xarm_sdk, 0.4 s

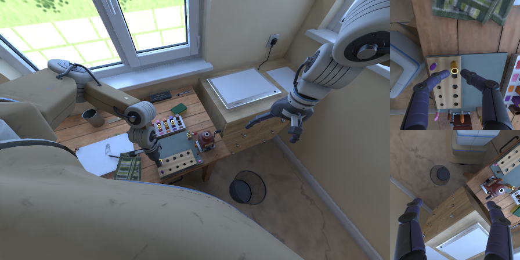R 390 -123 298, 0 0 -100, 0 100 0, 126, tips 0 -74 146, 0 74 147. L 220 272 68, 0 1 -100, 73 69 0, 21, tips 0 19 146, 0 -19 147. Base. Camera 82 27 675, 50 20 -84, 37 -93 0
right.set_servo_cartesian([390.2, -123.5, 297.7, -179.9, -0.1, 180.0])
right.set_gripper_position(850)
right.move_thumb(0.0, -74.4, 146.1)
right.move_index(0.0, 73.6, 146.7)
left.set_servo_cartesian([220.2, 271.6, 67.7, 179.9, -0.3, 133.5])
left.set_gripper_position(142)
left.move_thumb(0.0, 19.1, 146.0)
left.move_index(0.0, -18.7, 146.8)
base.move(0.0, 0.0, 0.0)

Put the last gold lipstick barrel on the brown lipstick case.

right.set_servo_cartesian([390.2, -123.4, 297.8, -179.9, -0.1, 180.0])
left.set_servo_cartesian([219.6, 271.0, 60.9, 179.9, -0.2, 133.5])
left.move_index(0.0, -19.0, 146.7)
